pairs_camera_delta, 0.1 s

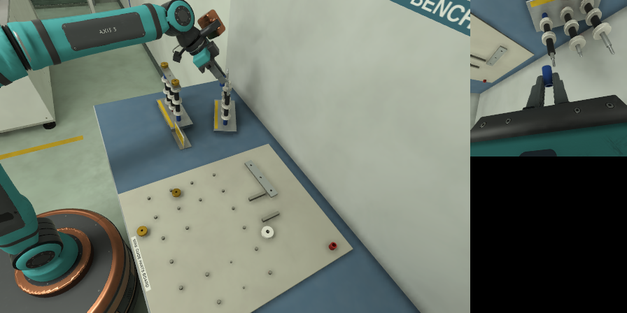R -43 -264 838, 55 53 65, -4 -75 66, 16. Base. Camera 701, 10 -65 -75

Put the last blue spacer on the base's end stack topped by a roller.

position x=+10 y=-56 z=+37 rotation rx=+0.3 ry=+0.0 rz=-0.3 grip=-16 | base forward=+0 left=+0 turn_left=+0.0
